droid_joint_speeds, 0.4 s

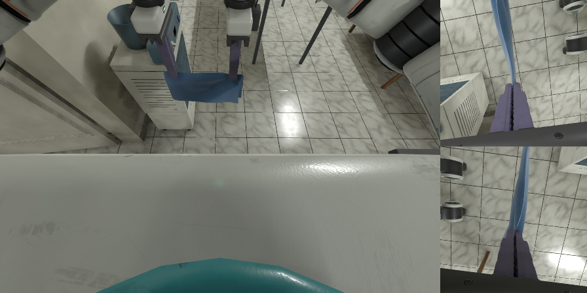R joints 89 12 -76 75 86 -103 -26, 510 -39 945, -1 0 -100, 100 -3 -1, 2. L joints 90 28 -77 83 88 -103 -37, 517 142 945, 0 0 -100, -100 3 0, 2. Torso joints 314. Base. Head 0 66. Camera 131 0 1259, 41 0 -91, 0 -100 0

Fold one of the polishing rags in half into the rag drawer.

[0.00, 0.00, 0.00, -0.02, 0.00, 0.00, -0.01, 0.99, 0.00, -0.01, 0.00, -0.02, 0.00, 0.00, -0.01, 1.00, 0.000, 0.013, 0.000, -0.027, 0.00, 0.00]
